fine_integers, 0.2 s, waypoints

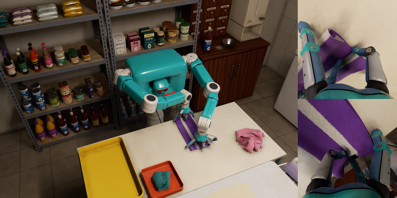R 309 100 13, 5 0 -100, -100 6 -5, 4, tips 0 -7 122, 75 0 122, 0 10 121, -76 0 121. L 567 81 14, -5 0 -100, 100 -7 -5, 34, tips 0 24 123, 95 0 110, 0 -24 123, -96 0 108. Base. Camera 1437 -592 1307, -72 27 -64, 37 93 -2
30896,9995,1304,-21236,22661,-503,403,0,-730,12153,7527,0,12155,0,1013,12135,-7560,0,12143,56728,8103,1415,-22697,-21222,493,3431,0,2410,12306,9467,0,10997,0,-2361,12291,-9621,0,10823,0,0,0

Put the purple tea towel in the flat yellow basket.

30982,9998,1369,-21239,22663,-500,52,0,-252,11897,7490,0,12170,0,227,11755,-7524,0,12159,56716,8119,1276,-22687,-21215,508,2815,0,1895,12297,9663,0,10863,0,-1961,12291,-9572,0,10890,-5,0,1
